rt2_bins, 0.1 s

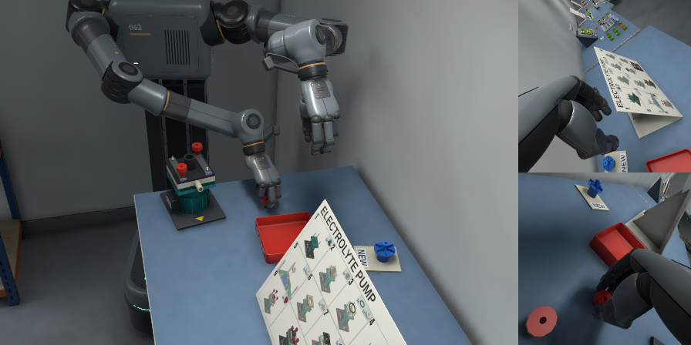R 420 315 29, -1 0 -100, 90 44 -1, 19, tips 16 28 123, 25 62 124, 6 65 124, -14 43 56. L 654 399 367, -1 1 -100, -94 -34 1, 33, tips 16 -22 124, 26 -72 125, 6 -72 125, -13 -41 67. Base. Camera 1760 263 1066, -82 1 -58, 0 100 2

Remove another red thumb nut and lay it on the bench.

0 128 129 128 128 128 130 204 129 127 128 128 130 128 128 130 128 128 128 128 128 128 128 128 128 128 166 128 128 128 128 128 128 128 128 128 128 128 128 128 128 128
